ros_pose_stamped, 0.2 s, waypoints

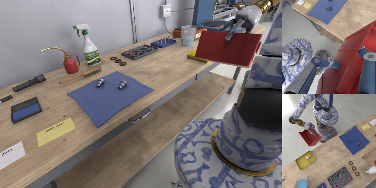R 293 -295 1107, 36 60 -72, 22 -80 -56, 86, tips 0 22 121, 52 42 145, -52 38 146. Camera 57 353 1306, 64 -49 -60, -65 -75 -8
pose: {position: {x: 0.2930, y: -0.2949, z: 1.1068}, orientation: {x: -0.926, y: -0.048, z: -0.209, w: 0.311}}
gripper: {position: 0.0864}
thumb: {thumb_x: 0.0000, thumb_y: 0.0217, thumb_z: 0.1213}
index: {index_x: 0.0519, index_y: 0.0423, index_z: 0.1451}
middle: {middle_x: -0.0523, middle_y: 0.0385, middle_z: 0.1455}

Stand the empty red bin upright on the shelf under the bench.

pose: {position: {x: 0.2753, y: -0.3454, z: 1.0876}, orientation: {x: -0.947, y: -0.019, z: -0.221, w: 0.233}}
gripper: {position: 0.0838}
thumb: {thumb_x: 0.0000, thumb_y: 0.0328, thumb_z: 0.1016}
index: {index_x: 0.0510, index_y: 0.0280, index_z: 0.1465}
middle: {middle_x: -0.0510, middle_y: 0.0296, middle_z: 0.1465}
